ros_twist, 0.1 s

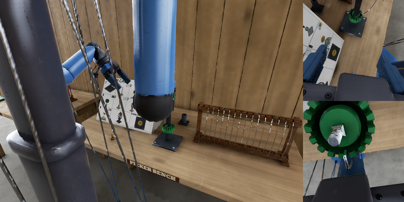R 307 -152 984, 0 0 -100, -5 -100 0, 1. L 353 83 1057, 6 -67 -74, -100 -9 0, 94. Base. Camera -331 -381 1309, 84 38 -40, 40 -92 -3

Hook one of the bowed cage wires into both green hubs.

right_twist: {linear: {x: -0.004, y: 0.004, z: -0.005}, angular: {x: 0.00, y: 0.00, z: 0.00}}
right_gripper: {position: 0.000}
left_twist: {linear: {x: 0.000, y: 0.000, z: 0.000}, angular: {x: 0.00, y: 0.00, z: 0.00}}
left_gripper: {position: 0.094}
cmd_vel: {linear: {x: 0.000, y: 0.000}, angular: {z: 0.00}}
